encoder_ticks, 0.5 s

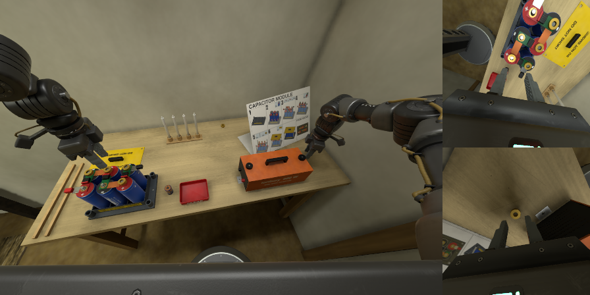R joints 91 38 -125 61 -60 17 47, 601 -457 67, 0 0 -100, -94 35 0, 37. L joints 133 55 -125 129 -77 20 -88, 404 370 297, 0 0 -100, 92 38 0, 37. Torso joints 802. Base. Camera 128 -1 674, 65 -1 -76, -1 -100 0
3082,2480,628,2740,1370,2239,2587,37,3565,2671,630,3518,1169,2273,1043,37,802,0,0,2048

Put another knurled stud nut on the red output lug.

3025,2457,629,2688,1411,2233,2574,37,3566,2671,630,3519,1169,2273,1044,37,802,0,0,2048
